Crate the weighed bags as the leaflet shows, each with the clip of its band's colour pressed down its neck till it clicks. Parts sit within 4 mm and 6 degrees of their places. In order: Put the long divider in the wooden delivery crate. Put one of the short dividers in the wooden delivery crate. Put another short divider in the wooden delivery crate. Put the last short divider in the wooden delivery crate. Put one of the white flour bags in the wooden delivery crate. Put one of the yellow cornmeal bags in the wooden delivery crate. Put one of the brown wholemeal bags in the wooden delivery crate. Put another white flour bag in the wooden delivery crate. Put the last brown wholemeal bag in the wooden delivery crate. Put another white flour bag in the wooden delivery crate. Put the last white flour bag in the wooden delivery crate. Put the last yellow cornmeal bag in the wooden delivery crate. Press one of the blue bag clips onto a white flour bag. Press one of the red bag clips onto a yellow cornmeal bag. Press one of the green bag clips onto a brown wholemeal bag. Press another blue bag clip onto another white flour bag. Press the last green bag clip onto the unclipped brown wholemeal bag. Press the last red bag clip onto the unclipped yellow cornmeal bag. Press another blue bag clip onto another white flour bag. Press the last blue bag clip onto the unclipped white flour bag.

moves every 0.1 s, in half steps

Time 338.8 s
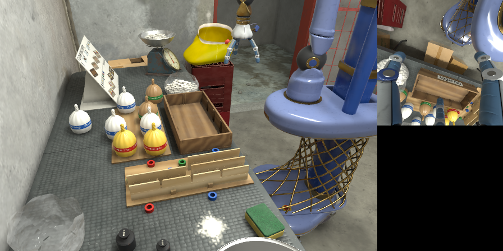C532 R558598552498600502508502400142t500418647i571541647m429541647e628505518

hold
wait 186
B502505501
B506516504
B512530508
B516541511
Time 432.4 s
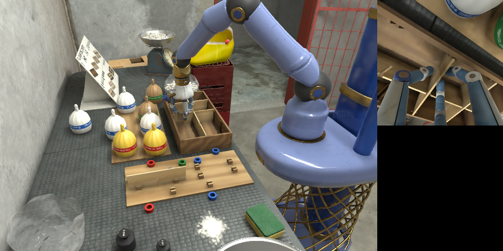C532 R496645499504600499477502597026t500477646i517511646m483511646e540531457

hold
hold
R500498500i501500500
R500496500
R500494500
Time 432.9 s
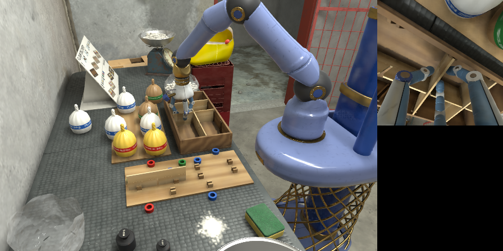C532 R496645499504600499477502597028t500478647i519511647m481511646e540531457

R499484498
R499464498
R500448494
R497442484
R490444467
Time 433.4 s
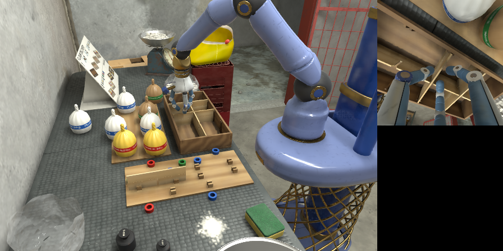C532 R495635497503600499477501597028t500478647i519511647m481511646e545526455

R481448440
R476454418
R471462404
R467468399
R465476396
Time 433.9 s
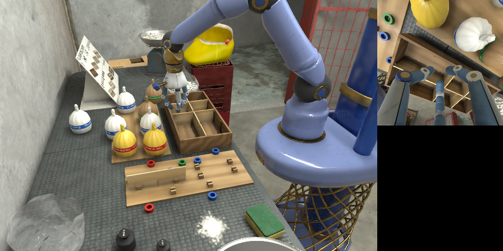C532 R489624476503600500477501597028t500478647i519511647m481511646e550522444

R464482395
R461486394498500501500
R462490396
R465494396
R468496394
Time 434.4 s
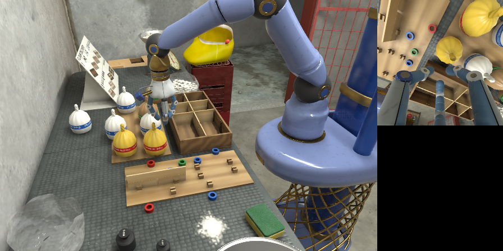C532 R479620448503600499478501597028t500478647i519511647m481511646e550524434

R469500392498500501500
R469504392
R465508391
R464516392
R465524396497500503500
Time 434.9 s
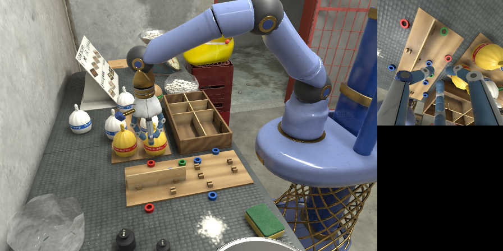C532 R470622419503600499478501597028t500478647i519511647m481511646e545532422

R468534409
R477542433
R486548459
R494546484
R497538497
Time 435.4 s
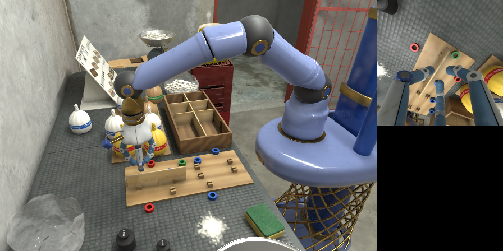C532 R465633403502600498478502597028t500478647i519511647m481511646e539542415

R500520503
hold
hold
hold
hold
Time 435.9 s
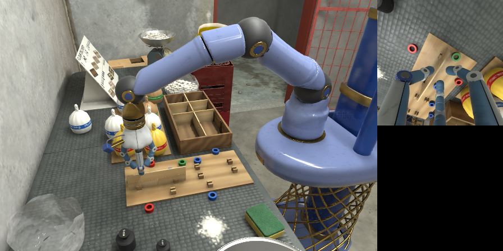C532 R464635404502600498478502597028t500478647i519511647m481511646e539543415

hold
hold
hold
hold
R501522502500502500500t500504500i497498500m503498500
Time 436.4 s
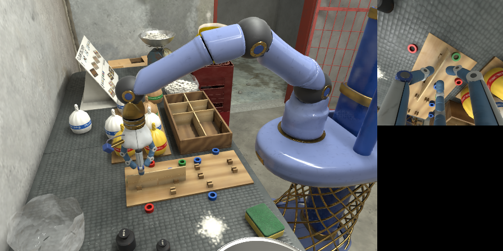C532 R464635404502600498478502597028t500478647i519511647m481511646e539543415

R503542503t500505500i496498500m504498500
R501542504500502500500t500505500i496498500
R500530503t500505500i495497500m504498500
R498516501t500505500i495497500m504498500
Rt500505500m504498500
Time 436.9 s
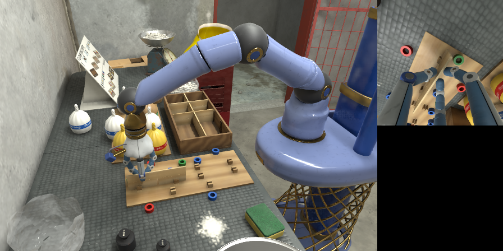C532 R464644404502600498479502598015t500485647i513508647m486508646e537546415

Rt500505500i495497500m504498500
Rt500505500i495497500m504498500
Ri495497500m504497500
Rt500500499i500500499m504497500
Rm505497500
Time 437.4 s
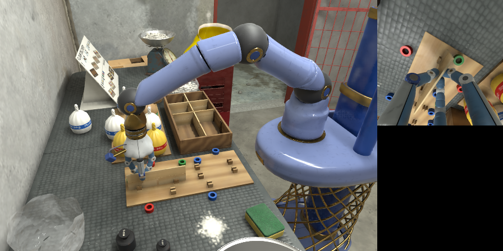C532 R465644404502600498479502598006t500489648i509506648m490506647e537546415

Rm505496499
Rt500502499i499498499m502498499
Rt500514493i484490490m515490489
Rt500525485i471483478m527483476
R500498500t500532477i466480466m534479464
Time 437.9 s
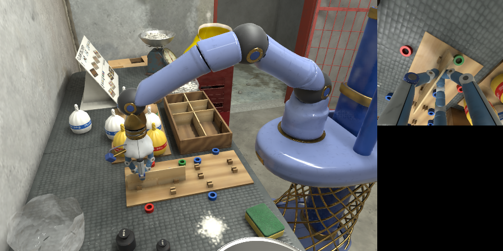C532 R465644404502600498479502598000t500490646i506504645m495504646e537546415

R500488500t500530478i467480467
R498476501i468481468
R501462502t500529479m533480466
R503450503
R510446515
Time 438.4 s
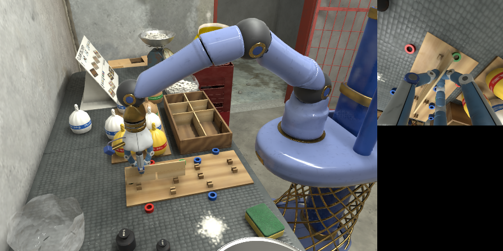C532 R465636405502600498479502598000t500491645i505504644m495504645e539543416

R516450531
R528456558e527458519
R540460579500500497500
R548464591
R548468598
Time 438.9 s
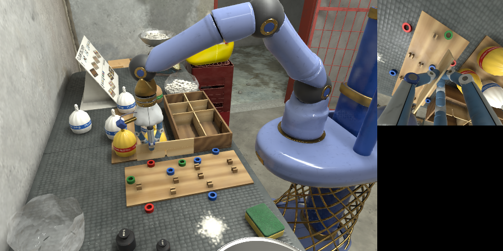C532 R473625420502600498479503598000t500491645i505504644m495504645e547530422

R550474599
R550476599502500496500
R548480598
R547484596
R547488599
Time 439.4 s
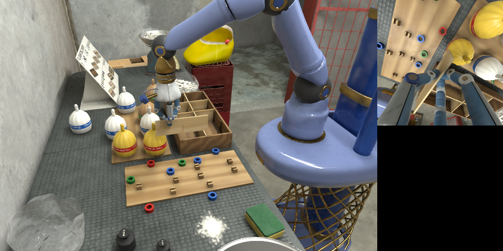C532 R486619446503600498479503598000t500491645i505504644m495504645e555520434

R550492599
R549500595
R549508592
R540518579502500496500
R530526561
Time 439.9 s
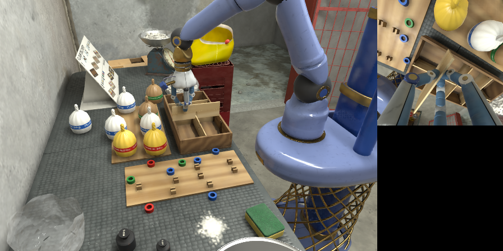C532 R498620470504600498479503598000t500491645i505504644m495504645e559516443

R516532534502500499500
R509534514
R503522503
hold
hold
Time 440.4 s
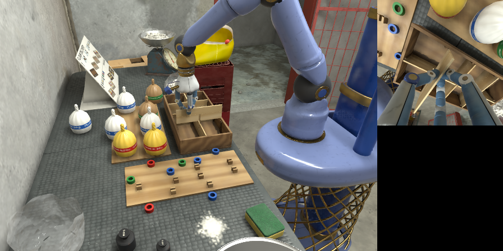C532 R501627475505600498479503598000t500491645i505504644m495504645e556518445

hold
hold
hold
hold
hold
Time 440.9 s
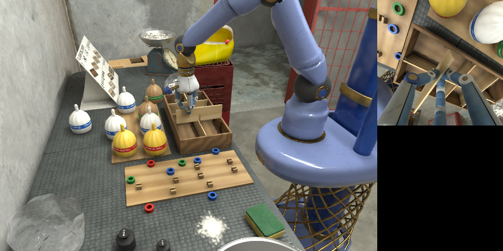C532 R501627475505600499479502598000t500491645i505504644m495504645e557518445

hold
hold
hold
hold
hold
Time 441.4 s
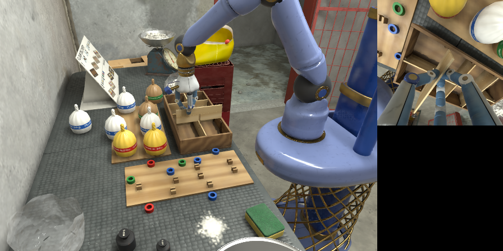C532 R501627475505600498479502598000t500491645i505504644m495504645e557518445

hold
hold
hold
hold
hold
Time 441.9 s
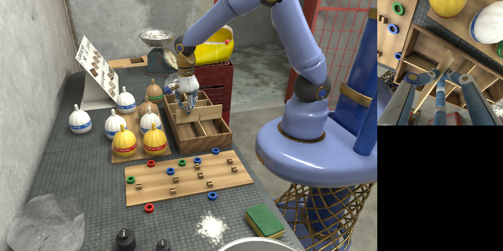C532 R501627475505600498479502598000t500491645i505504644m495504645e557518445

hold
hold
hold
hold
hold
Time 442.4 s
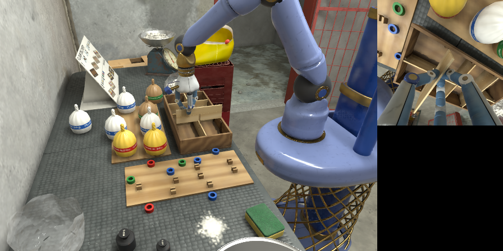C532 R501627475505600498479502598000t500491645i505504644m495504645e557518445

hold
hold
hold
hold
hold
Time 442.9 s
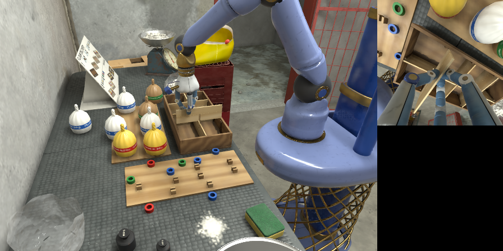C532 R501627475505600498479502598000t500491645i505504644m495504645e557518445

hold
hold
R500504500501500502500
R502508499501500504500
R502508499500500506500
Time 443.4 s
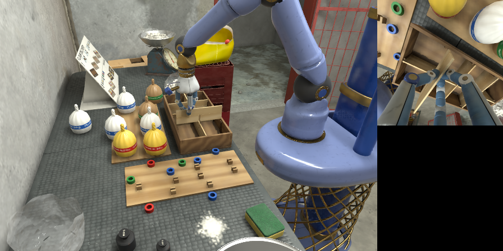C532 R501628475503600499479502598000t500491645i505504644m495504645e557518444

R502506499500500506500
R503506500
R503506500
R504506502
R504504502
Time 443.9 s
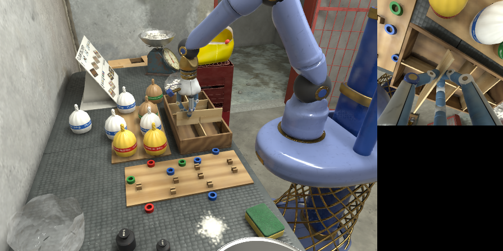C532 R501629475501600499479501598000t500491645i505504644m495504645e557517445

R501504502500500497500
R497506500500500494500
R497508500500500494500
R499510498
R500510500
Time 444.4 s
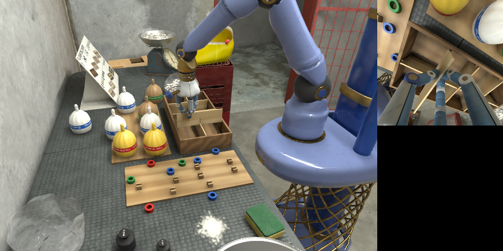C532 R501631475504600499479502598000t500491645i505504644m495504645e555519444

R500510500
hold
R500502500
hold
hold
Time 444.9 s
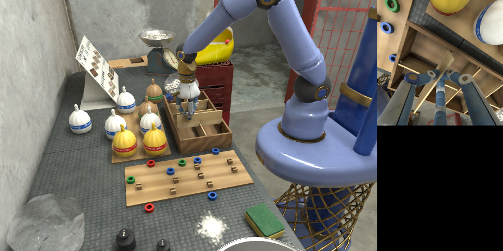C532 R501633475504600499479502598000t500491645i505504644m495504645e554519445

hold
hold
hold
hold
hold
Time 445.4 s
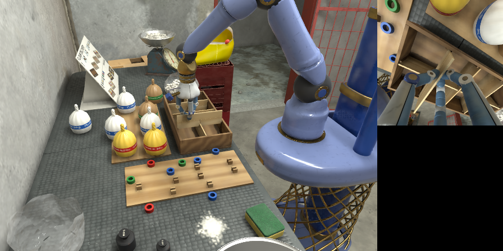C532 R501633475504600499479502598000t500491645i505504644m495504645e554519445

hold
hold
hold
hold
hold
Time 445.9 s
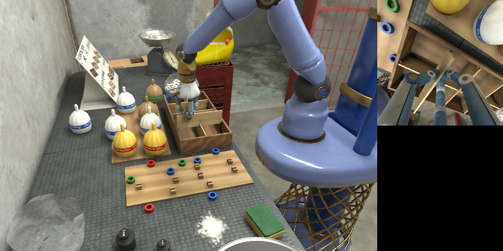C532 R501633475504600499479502598000t500491645i505504644m495504645e554519445

hold
hold
hold
hold
hold
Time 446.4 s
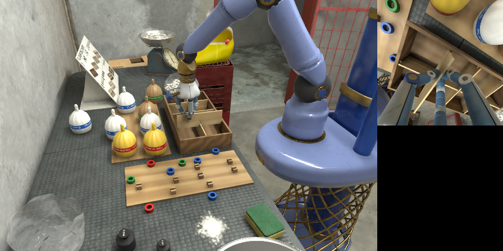C532 R501633475504600499479502598000t500491645i505504644m495504645e554519445

hold
hold
hold
hold
hold
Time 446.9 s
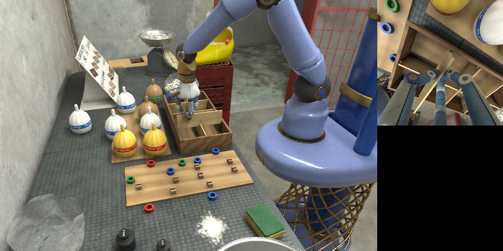C532 R501633475504600499479502598000t500491645i505504644m495504645e554519445

hold
R498508501502498499500
R498516501
R498522501
R500522500
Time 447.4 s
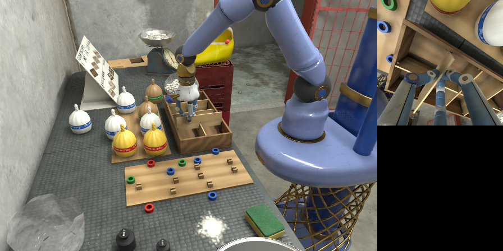C532 R501636475505600500478501598000t500491645i505504644m495504645e552521444

R500524500
R500526500
R500528500
R500526500
R500520500
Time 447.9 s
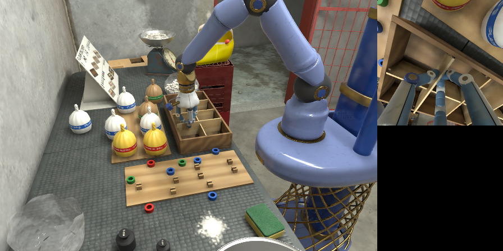C532 R501643475505600500478501598000t500491645i505504644m495504645e548524445

R500514500
hold
R500502500
hold
hold
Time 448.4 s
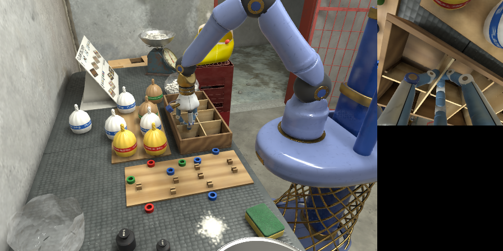C532 R501644475504600500478501598000t500491645i505504644m495504645e547524445

hold
hold
hold
hold
hold
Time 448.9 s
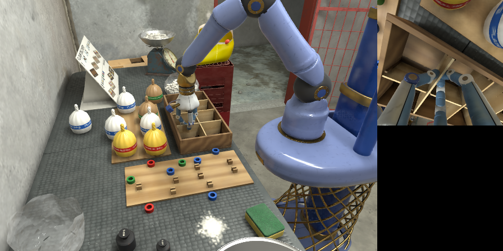C532 R501644475504600500478501598000t500491645i505504644m495504645e547524445

hold
hold
hold
hold
hold
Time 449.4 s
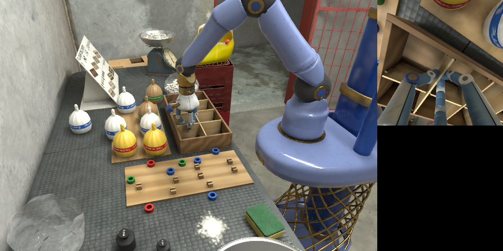C532 R501644475504600500478501598000t500491645i505504644m495504645e547524445

Rt500520488i478486482m524485480
Rt500505498i494496497m506496497
Rt500499500i501500500m499500500
Rt500499500i501501500m499501500
Rt500499499i501501499m499501499
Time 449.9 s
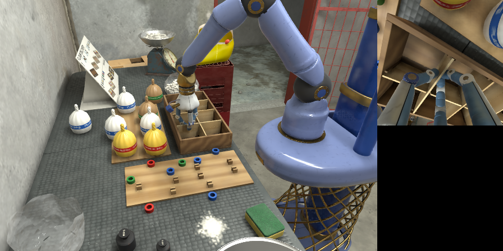C532 R501644475504600500478501598004t500488646i507506645m493506646e547524445

Rt500498499i501501499m499501499
Rt500493499i506503500m493504499
Rt500486500i511505501m488505500
Rt500489501i511505502
Rt500495501m492503501
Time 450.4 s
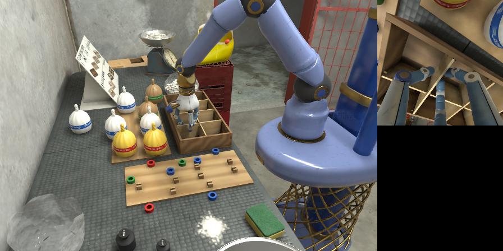C532 R501645475505600500478501598025t500476646i515510645m484510646e547525445

Ri505502501
hold
hold
hold
hold
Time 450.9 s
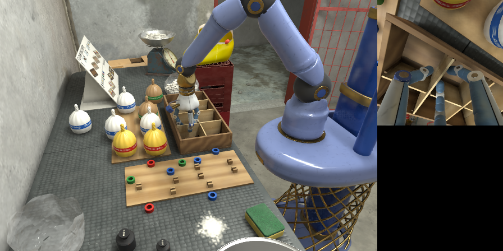C532 R501645475504600500478501598031t500476646i520512646m480511646e547524445

hold
R500498500
R500494500
R498486501
R497470500
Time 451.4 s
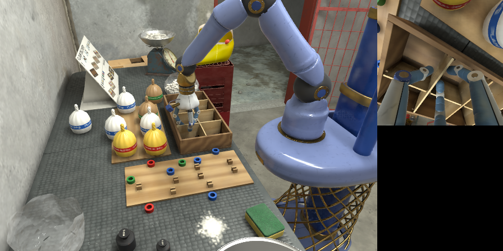C532 R501643475504600500478501598031t500476646i520512646m480511646e547524445

R496456498
R492448499
R481446503
R461444507
R440444509
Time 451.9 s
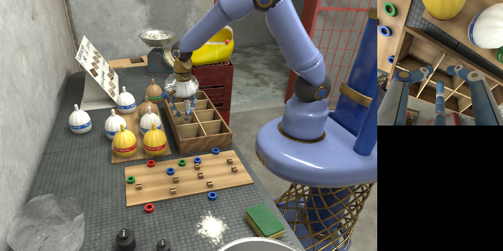C532 R496630476504600500478501598031t500476646i520512646m480511646e552521444

R425448511498500501500
R415450514
R411456515498500501500
R408462515
R415472514498500504500
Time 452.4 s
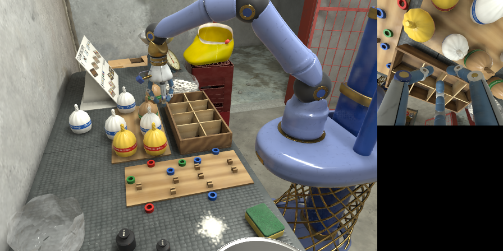C532 R474617479504600499478502598031t500476646i520512646m480511646e541529447

R429482512
R448498510
R464514507
R483526504
R496528501
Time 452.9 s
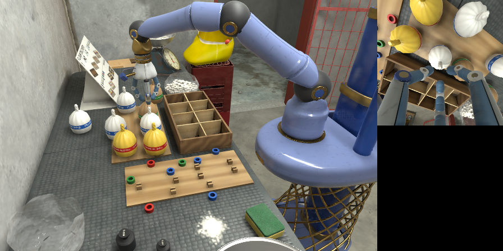C532 R461617481503600498478502598031t500476646i520512646m480511646e533539451

R501518502
hold
hold
hold
hold
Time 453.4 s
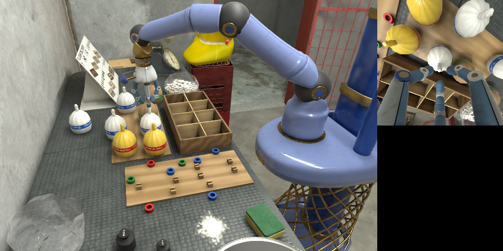C532 R462620482502600498478502598031t500476646i520512646m480511646e533539451

hold
hold
hold
hold
hold
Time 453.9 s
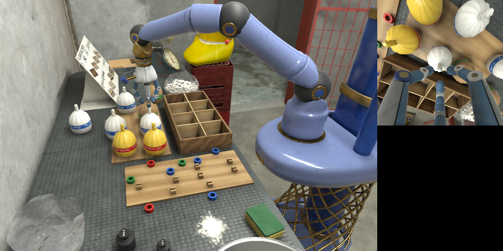C532 R462620482502600498478502598031t500476646i520512646m480511646e533539451

R502522499t500504500i497498500m502498500
R504542499t500505500i496497500m503498500
R503544500
R502532499t500505500i496497500m504498500
R502516499t500505500i496498500m504498500
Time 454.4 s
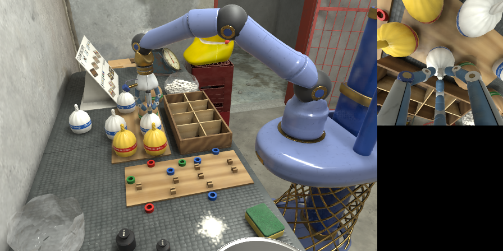C532 R462628481502600498478502598022t500482646i516509647m483509646e531541451

Ri496498500
Rt500505500i496498500m504498500
Rt500505500i496497500m504498500
R500500500i495497500m504498500
Rt500499500i500500499m504498500
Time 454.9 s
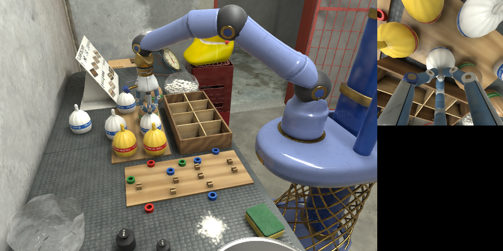C532 R462628481502600498478502598011t500488647i512507648m488507647e531541451

Rt500503499i496498498m502498499
R500500500t500507497i491495495m507496496
R500492500t500509496i489494495m508496495
R501480502i490494495m508496495
R506464500m508495495
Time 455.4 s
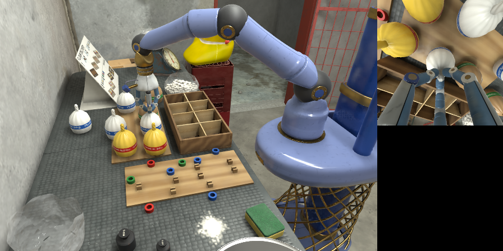C532 R462627481502600498478502598009t500489647i512507647m489506646e532540451

R511450501t500508496i489493494m510495495
R529438504t500509496i488492493m511494494
R552430509t500510495i487492492m512494493e545448488
R576432509
R591444509499500498500
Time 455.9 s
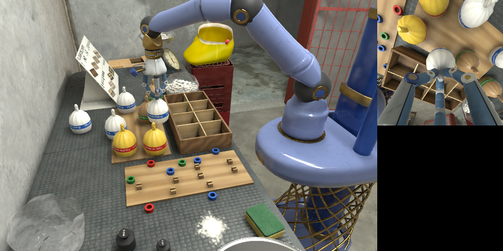C532 R473612483501600498478502598009t500489647i511507647m489506646e542529449

R598460511
R598474514
R584492510
R566506507
R539520506
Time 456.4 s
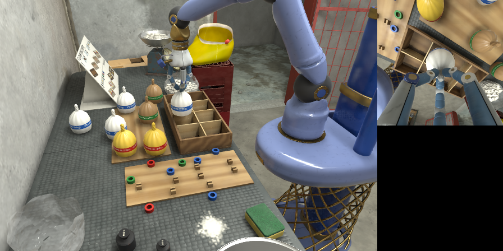C532 R496607485501600498478503597008t500489647i511507647m489506646e560516449

R517526504
R504522502
R502508499
R502498499
hold
